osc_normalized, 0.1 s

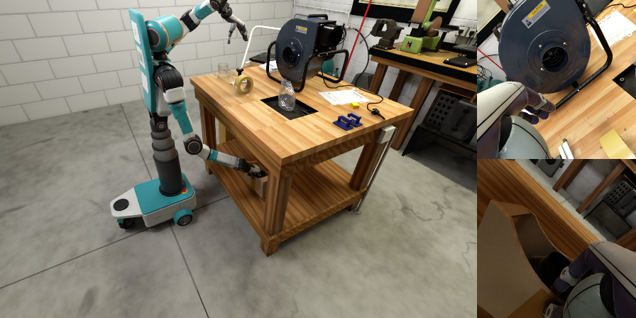R 487 -336 378, 13 1 -99, 99 9 13, 0, tips 14 39 122, 22 52 120, 4 53 123, -12 53 119, -27 65 107. L 518 -51 1178, 0 0 -100, -100 0 0, 93, tips 15 10 122, 21 -103 119, 4 -105 123, -13 -106 119, -28 -102 98. Camera -219 -1347 1487, 40 68 -62, 87 -49 1

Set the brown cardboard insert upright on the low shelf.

[-0.001, 0.002, -0.058, 0.000, 0.000, -0.005, 1.00, 0.000, 0.000, 0.000, 0.000, 0.000, 0.000, 0.000, 0.000, 0.000, 0.000, 0.000, 0.000, 0.000, 0.000, 0.000, 0.003, -0.006, 0.000, 0.000, 0.000, -0.005, -1.00, 0.000, 0.000, 0.000, 0.000, 0.000, 0.000, 0.000, 0.000, 0.000, 0.000, 0.000, 0.000, 0.000, 0.000, 0.000]
